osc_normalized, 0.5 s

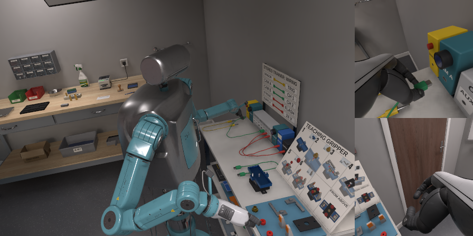R 399 -360 263, 39 60 -70, 84 -54 0, 12, tips 17 28 106, 18 66 108, 6 43 74. L 303 701 53, 43 23 -87, 46 -89 0, 4, tips 16 -33 124, 16 -59 125, 6 -45 62. Base. Camera 425 -960 933, -30 84 -45, 95 28 -13

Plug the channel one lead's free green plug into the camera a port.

[0.000, 0.000, 0.000, 0.000, 0.000, 0.000, 0.76, 0.000, 0.000, 0.000, 0.000, 0.000, 0.000, 0.000, 0.000, 0.000, 0.063, 0.032, -0.023, 0.001, -0.003, -0.010, 1.00, -0.008, 0.054, 0.028, -0.011, -0.051, 0.033, 0.000, 0.000, 0.000, 0.000, 0.000, 0.000]
